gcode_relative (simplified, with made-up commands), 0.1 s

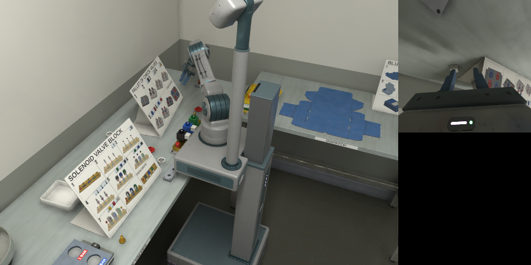R 498 -505 78, 33 37 -87, -75 66 0, 41. Base. Camera -416 1230 1148, 33 -73 -60, -90 -43 1

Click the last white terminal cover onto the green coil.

G91 G1 X9.0 Y3.3 Z0.0
M100 (base) -0.1 0.0 -0.1
